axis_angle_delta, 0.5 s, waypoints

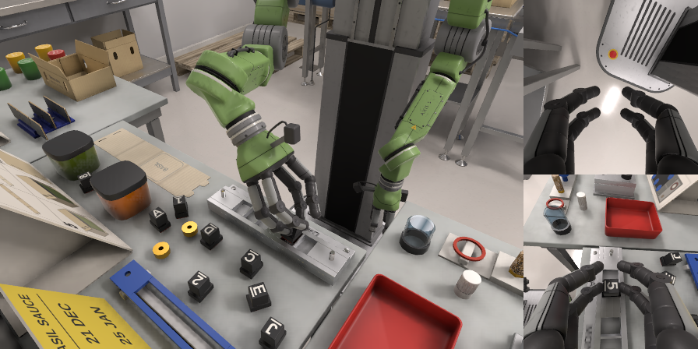R 525 170 920, 8 70 -71, 99 1 12, 18, tips 18 -17 146, 18 17 147, -18 18 147, -18 -18 147. L 127 194 577, 0 0 -100, -93 -36 0, 30, tips 18 23 147, 18 -23 146, -18 -23 146, -18 23 146. Base. Camera 844 365 1317, -59 -50 -64, -63 78 -3

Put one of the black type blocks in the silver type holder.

right position: 0.1 -0.2 -0.7; rotation: 0.77 0.64 0.05 6.2; gripper: 1.8; thumb: 0.0 0.0 0.0; index: 0.0 0.0 0.0; middle: 0.0 -0.8 -0.3; ring: 0.0 0.7 -0.2
left position: 0.0 0.0 0.0; gripper: 3.1; thumb: 0.0 0.0 0.0; index: 0.0 0.0 0.1; middle: 0.0 0.0 0.1; ring: 0.0 0.0 0.1
base: 0.0 0.0 0.0
